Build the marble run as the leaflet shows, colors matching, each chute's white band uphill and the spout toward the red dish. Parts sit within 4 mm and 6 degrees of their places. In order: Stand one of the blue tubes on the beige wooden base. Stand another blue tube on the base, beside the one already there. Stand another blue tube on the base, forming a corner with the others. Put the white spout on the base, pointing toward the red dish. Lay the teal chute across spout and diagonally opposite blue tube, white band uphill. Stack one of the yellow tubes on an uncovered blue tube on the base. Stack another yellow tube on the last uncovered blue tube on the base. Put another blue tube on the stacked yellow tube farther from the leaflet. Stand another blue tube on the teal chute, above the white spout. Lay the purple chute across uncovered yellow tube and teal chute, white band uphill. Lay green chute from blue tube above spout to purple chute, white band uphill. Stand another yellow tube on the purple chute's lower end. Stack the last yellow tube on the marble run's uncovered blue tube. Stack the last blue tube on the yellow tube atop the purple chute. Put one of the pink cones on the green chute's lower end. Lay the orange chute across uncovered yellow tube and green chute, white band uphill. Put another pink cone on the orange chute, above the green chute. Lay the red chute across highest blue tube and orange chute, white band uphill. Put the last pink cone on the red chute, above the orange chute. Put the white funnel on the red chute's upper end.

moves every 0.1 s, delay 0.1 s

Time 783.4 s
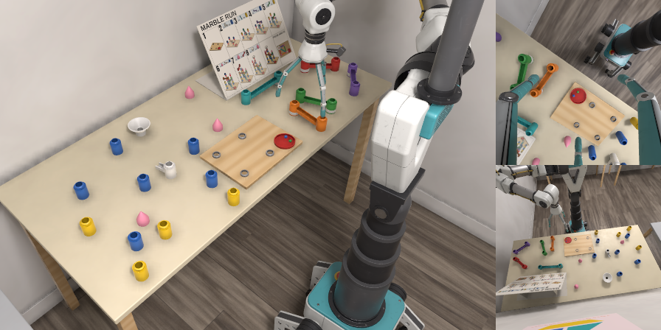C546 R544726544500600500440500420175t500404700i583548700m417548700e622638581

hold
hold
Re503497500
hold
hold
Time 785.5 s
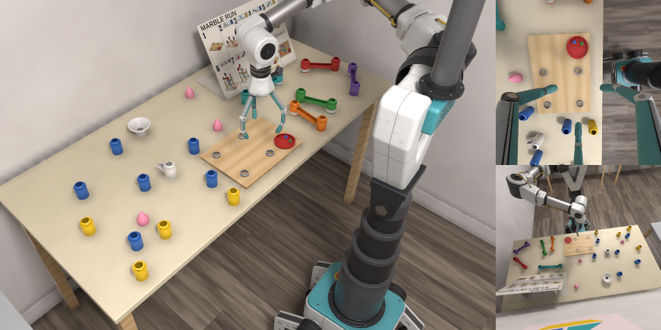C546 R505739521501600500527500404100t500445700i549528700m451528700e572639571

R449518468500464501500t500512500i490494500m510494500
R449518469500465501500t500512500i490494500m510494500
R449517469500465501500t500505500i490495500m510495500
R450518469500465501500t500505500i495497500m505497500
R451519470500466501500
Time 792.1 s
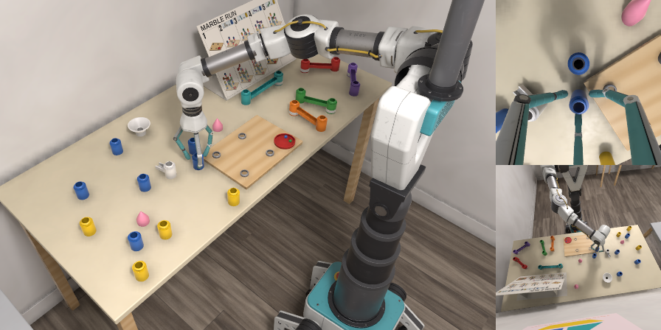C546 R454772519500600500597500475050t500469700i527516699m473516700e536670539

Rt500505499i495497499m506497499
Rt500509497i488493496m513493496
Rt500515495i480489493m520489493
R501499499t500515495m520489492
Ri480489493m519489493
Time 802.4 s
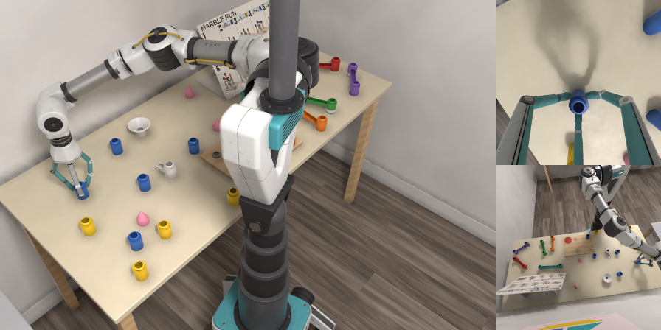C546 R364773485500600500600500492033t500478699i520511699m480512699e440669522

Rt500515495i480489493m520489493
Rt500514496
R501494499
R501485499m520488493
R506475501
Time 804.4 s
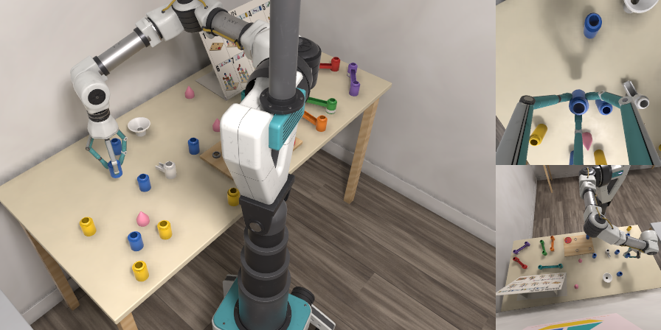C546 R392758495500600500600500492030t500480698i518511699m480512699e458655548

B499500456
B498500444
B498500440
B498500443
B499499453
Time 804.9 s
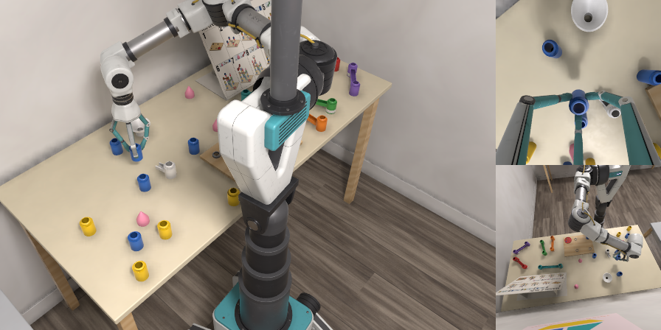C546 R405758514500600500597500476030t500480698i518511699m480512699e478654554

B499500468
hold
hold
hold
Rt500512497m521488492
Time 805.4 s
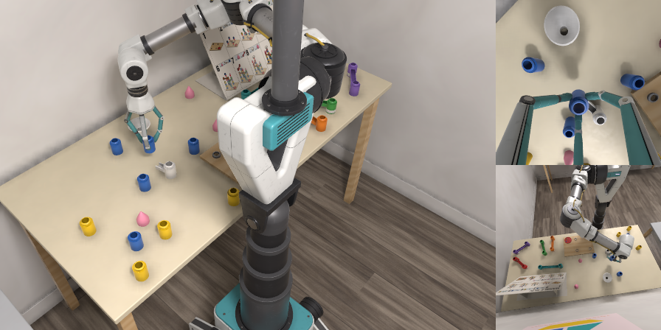C546 R414758523500600500594500466030t500480698i518511699m480512699e491654556

hold
hold
hold
hold
R511498500
R523497501
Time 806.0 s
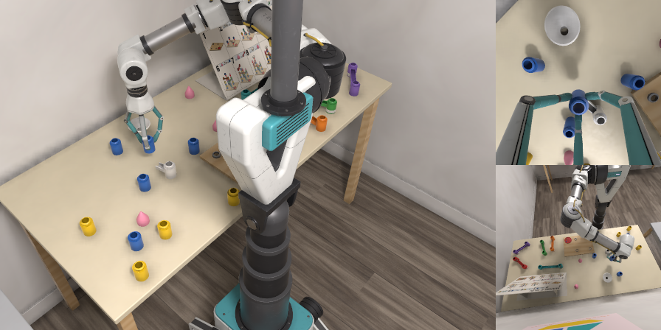C546 R414758523500600500594500466030t500480698i518511699m480511699e491654556

R539496503
R552496505
R560495505
R563495505
R563495505500499499500
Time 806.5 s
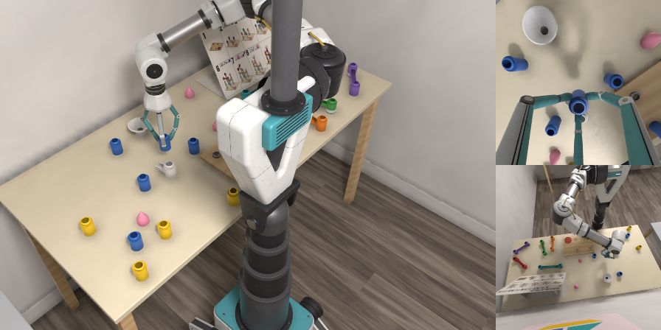C546 R430757525499600500594501466030t500480698i518511699m480511699e504651563

R563495505e556494513
R563496505e557495510
R562498505e560497508
R555504504e553500505
R545510503
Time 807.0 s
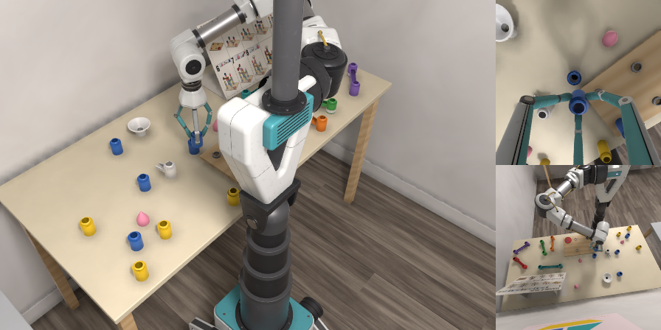C546 R456756528499600500594501467030t500480698i518511699m480511699e528648568

R528516501
R514518500
R504515499
R501510499
hold
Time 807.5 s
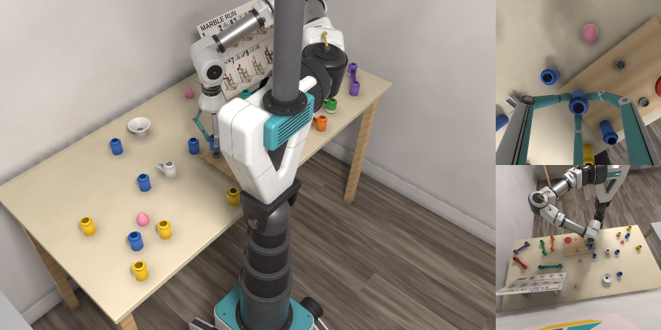C546 R468762529500600500594500467030t500480698i518511699m480511699e538651569

R500501498
hold
Rt499512497m522489492
hold
hold
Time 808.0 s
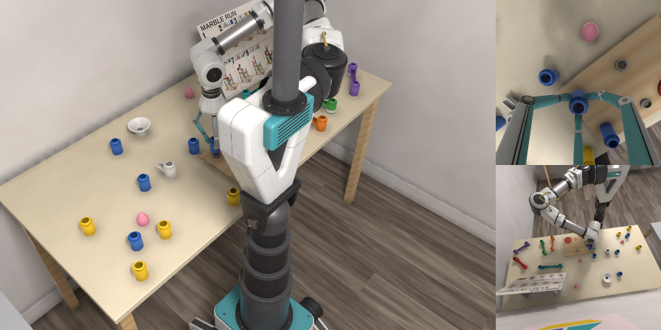C546 R468763529500600500594500467030t500480698i518511699m480511699e537652569

R501503498
R502507497
R502510497
R502510497
R501509498
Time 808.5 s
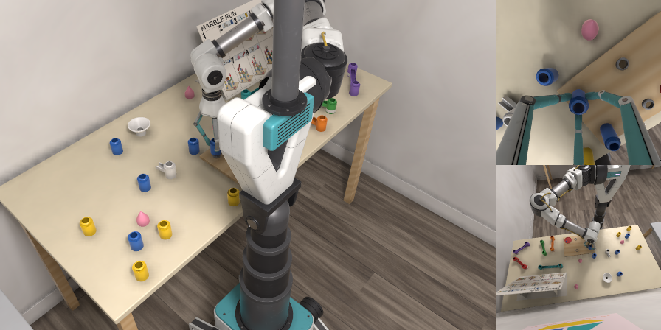C546 R469766529500600500594500467030t500480698i518511699m480512699e537653569

R500508499
R500507499
R500506499
R500504499
hold
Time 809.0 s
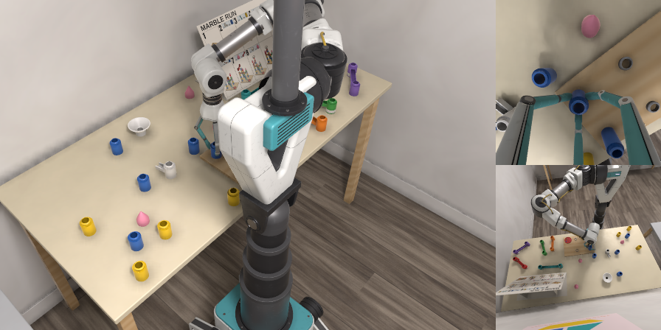C546 R469769529500600500594500467030t500480698i518511699m480512699e536655569

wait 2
R500499499t500506499i490495497m511494497
R500498499t500499500i500500501m500500501
Ri501500500m499500500
R500497498t500499500i501501500m499501500
R500496498t500498500i501501499m499501499
R500492498t500497500i502501500m498501500
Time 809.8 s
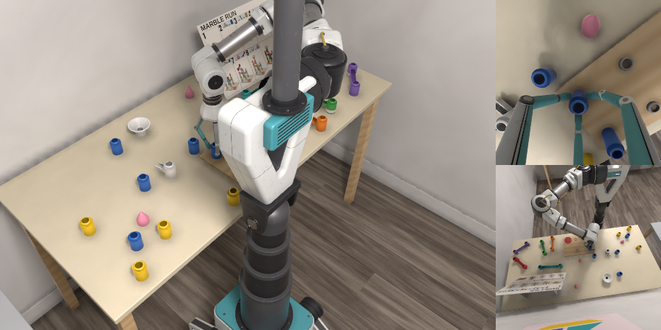C546 R469769529500600500594500467034t500478699i520512699m478513699e536655569

R500478499t500491500i508504500m493504500
R497464499t500490500i508505500e510481500
R481459500m495503500
R461463502i503502500
R443476504
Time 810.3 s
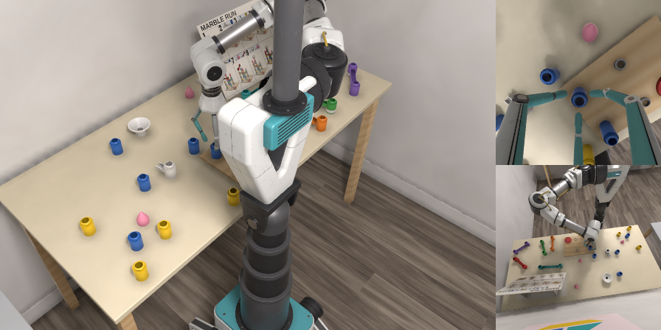C546 R468762529500600500594500467052t500468699i528516699m472517699e537650569

R434487505t500499501
R431494504
R430497504e443503488
R429498505
R428498505
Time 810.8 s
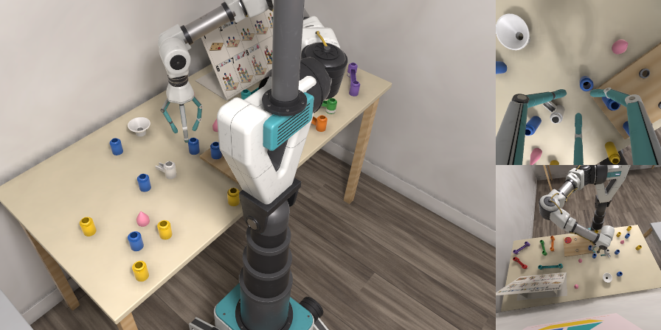C546 R442754531501600500594499467056t500465700i529517699m471517699e516649566

R429498505
R430498505
R430498505
R429498505
R429499504
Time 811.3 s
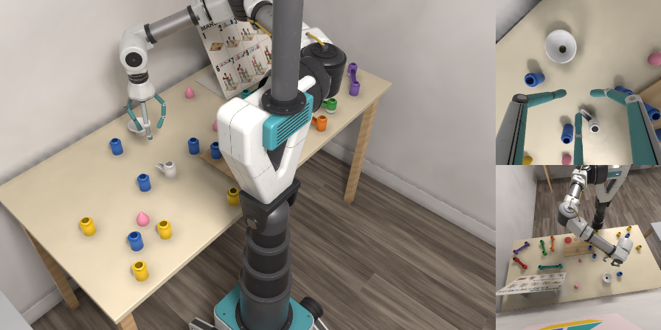C546 R414754534501600500594499467056t500465700i529517699m471517699e492652557

R431500504
R441505504
R455511503
R473514501
R488514500
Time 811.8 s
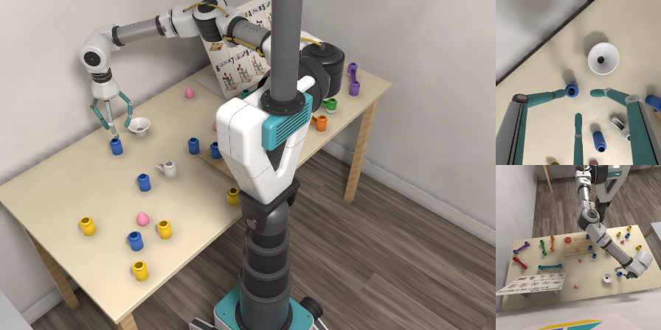C546 R386755536501600499594499467056t500465700i529517699m471517699e471660541

R496509500
hold
hold
hold
hold
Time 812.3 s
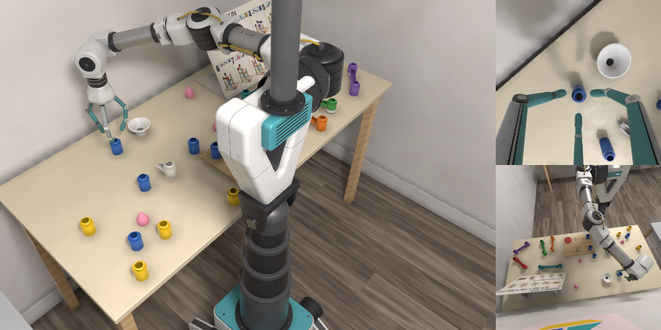C546 R381759537500600500594500467056t500465700i529517699m471517699e468663538

R501508499
R501517498
R501528498
R500531498
R500528498
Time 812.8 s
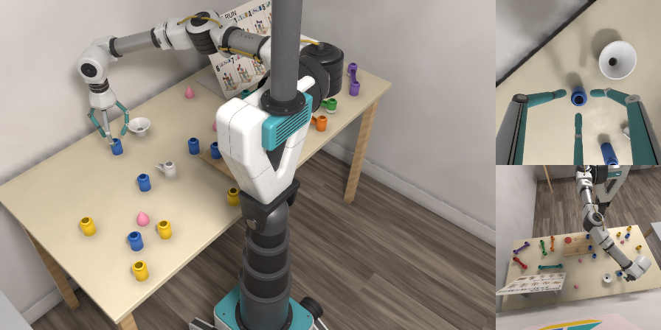C546 R381766536500600500595500467056t500465700i529517699m471517699e468666537

R500520498t500503500i498499501m502499501
R501512499t500509500i494496501m507496501
Rt500513500i490494500m510494500
R501502499t500502499i498498499m502498499
Rt500506498i491495497m508495497
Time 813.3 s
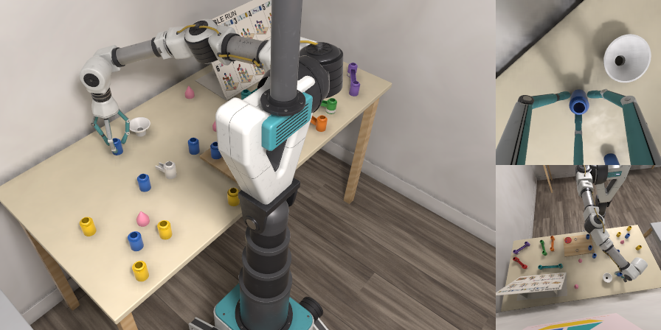C546 R381773536500600500594500467040t500474700i524514700m477514700e467672534

Rt500503500i498499500m502499500
Rt500503501i497499501m503499501
Rt500501499i496498499m504498499
Rt500507497i488493496m512493496
R500493498t500514495i481489493m519489493
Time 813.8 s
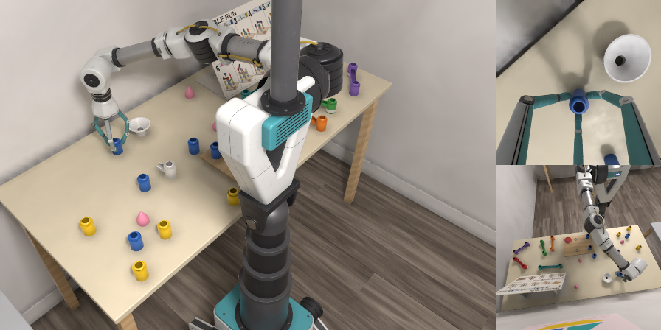C546 R381773536500600500594500467033t500477699i520512699m480511699e467672535

R500482498t500514496i481489493m519490493
R509470500i481489493
R526462505
R543462510
R557469513m519491494e550468546
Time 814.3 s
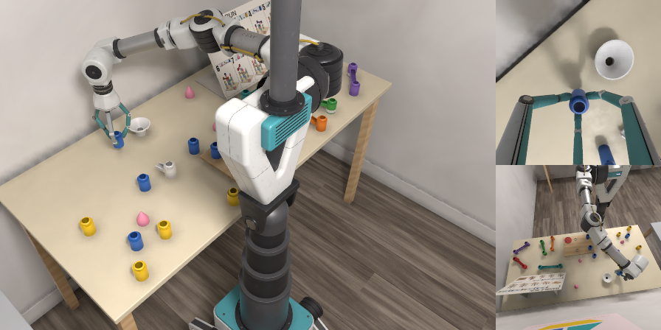C546 R384766537500600500594500467030t500479698i520511699m481510698e470666539

R564476514
R566480514
R567482514
R567482514
R561484513
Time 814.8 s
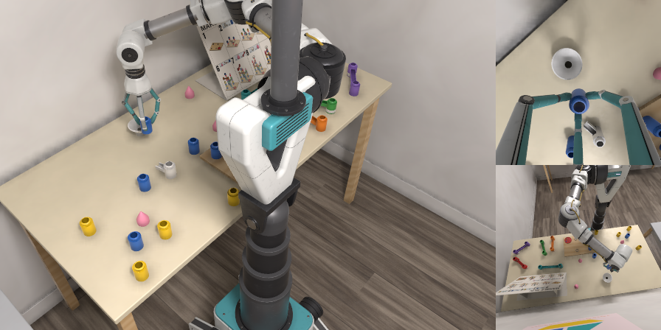C546 R409755543499600501594501467030t500479698i520511699m482510699e493654558

R551487511
R535491507i480489493m519492494
R519494503
hold
hold
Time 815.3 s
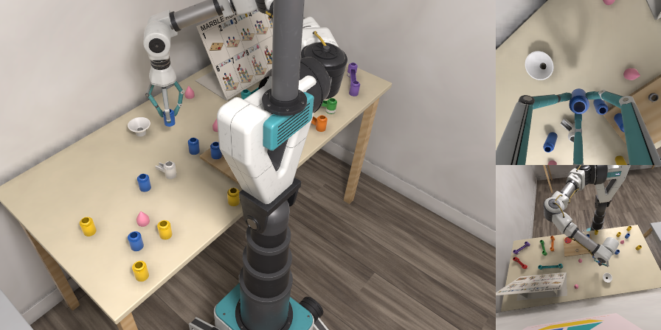C546 R429750548499600500594501467030t500479698i520511699m482510699e512650565

R500499498500500499500
hold
B499499500
B494495500
B483486500
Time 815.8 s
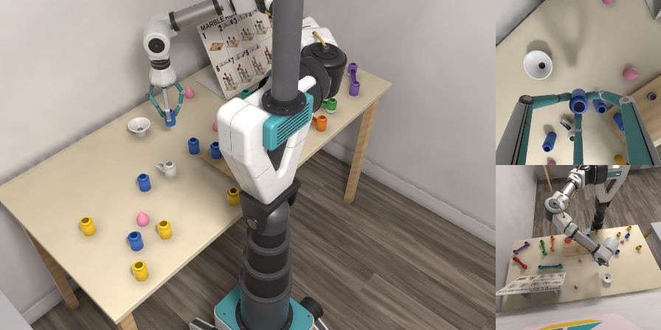C546 R429751548500600500594500467030t500479698i520511699m482510699e512650565

B472476501
B463469501
B457464500
Rt500512497m519493493 B456464500
B459467501
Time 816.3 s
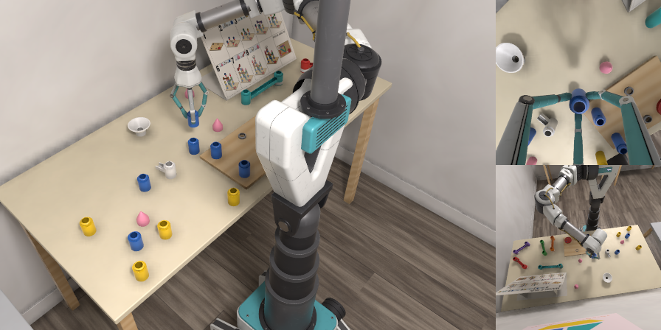C546 R453750547500600500594500467030t500479698i520511699m482510699e533650565

B465473501
B475480500
B487490500
R496499497
hold
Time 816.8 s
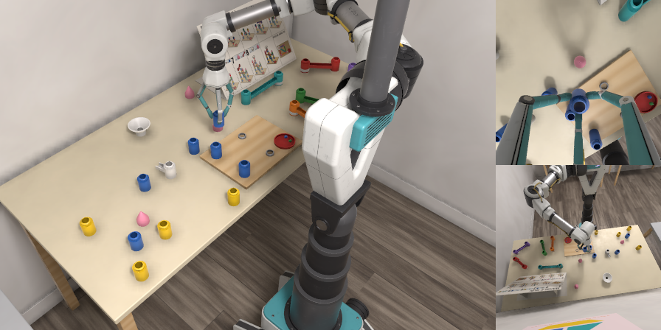C546 R471750547500600500595500468030t500479698i520511699m482511698e552650563

hold
Rt500511497i479489492
hold
hold
hold
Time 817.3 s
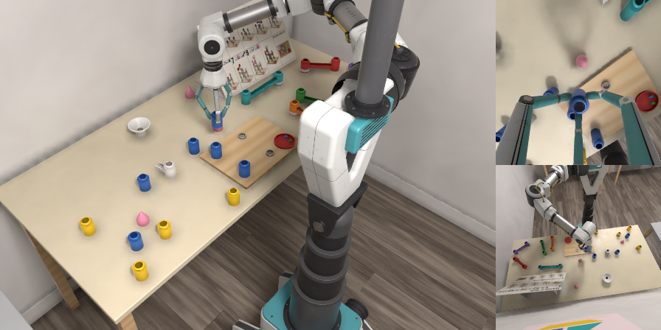C546 R469750546500600500595500468030t500479698i520511699m482511698e552649563

hold
hold
R502499499
R511501501
R523503504
R540506508500501500500
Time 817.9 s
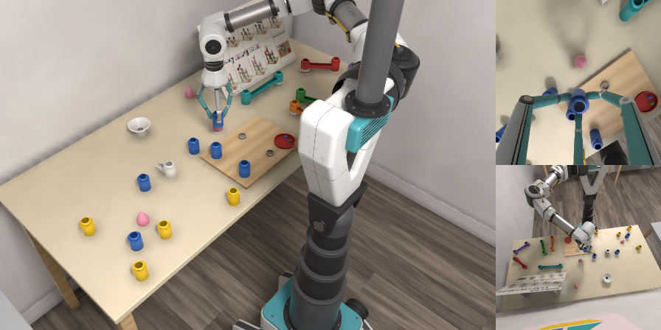C546 R471751547500600500595500468030t500479698i520511699m482511698e553650564

R552510511
R553516511
R546521509
R530523505
R514522502
